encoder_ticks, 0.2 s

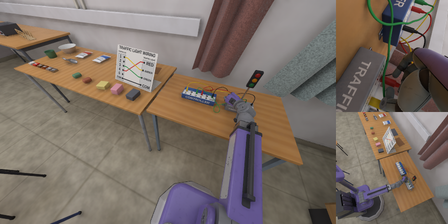R joints 3 94 22 39 -30 -116, 756 5 67, 83 -36 -42, 39 92 0, 6, tips 18 30 104, 18 66 105, 6 36 87, -8 32 78, -18 32 71. Torso joints 392. Base. Head 23 49. Camera 28 201 610, 61 26 -75, 39 -92 0
2085,3115,22,2494,1703,723,6,18,30,104,18,66,105,6,36,87,-8,32,78,-18,32,71,392,0,0,2048,2309,2601

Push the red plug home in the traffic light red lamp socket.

2086,3113,25,2494,1704,723,6,18,30,105,18,66,105,6,36,87,-8,32,77,-18,32,71,392,0,0,2048,2308,2601
